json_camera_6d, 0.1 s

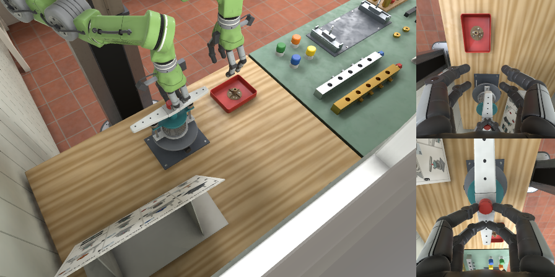R -97 -115 862, 6 48 87, -58 -69 43, 20, tips 19 -18 146, 18 19 146, -18 8 143, -18 -6 143. L 56 -233 902, 1 52 85, 58 70 -43, 55, tips 18 36 147, 18 -36 146, -18 -36 146, -18 35 146. Base. Camera 901, 0 -52 -85
{"right": {"position": [-0.097, -0.115, 0.862], "rotation": [-0.812, 0.534, -0.236, -0.580, -0.695, 0.426], "gripper": 0.020, "thumb": [0.019, -0.018, 0.146], "index": [0.018, 0.019, 0.146], "middle": [-0.018, 0.008, 0.143], "ring": [-0.018, -0.006, 0.143]}, "left": {"position": [0.056, -0.233, 0.902], "rotation": [0.818, -0.494, 0.296, 0.576, 0.696, -0.429], "gripper": 0.055, "thumb": [0.018, 0.036, 0.147], "index": [0.018, -0.036, 0.146], "middle": [-0.018, -0.036, 0.146], "ring": [-0.018, 0.035, 0.146]}, "base": [0.000, 0.000, 0.000]}

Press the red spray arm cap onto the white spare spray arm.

{"right": {"position": [-0.097, -0.114, 0.864], "rotation": [-0.812, 0.534, -0.235, -0.580, -0.695, 0.425], "gripper": 0.005, "thumb": [0.019, -0.010, 0.143], "index": [0.018, 0.006, 0.141], "middle": [-0.018, 0.007, 0.142], "ring": [-0.018, -0.005, 0.142]}, "left": {"position": [0.056, -0.233, 0.903], "rotation": [0.818, -0.494, 0.296, 0.576, 0.696, -0.429], "gripper": 0.056, "thumb": [0.018, 0.036, 0.147], "index": [0.018, -0.036, 0.146], "middle": [-0.018, -0.036, 0.146], "ring": [-0.018, 0.035, 0.146]}, "base": [0.000, 0.000, 0.000]}
